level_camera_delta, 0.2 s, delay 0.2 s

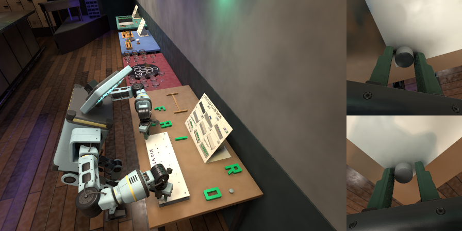R -79 955 512, -1 100 0, 96 1 -29, 31. L -207 957 975, 0 100 1, -29 1 -96, 32. Base. Camera 1018, -1 62 78, 100 2 0

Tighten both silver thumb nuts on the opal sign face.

R499500500501443500500 L500500500500447500500 B500500500
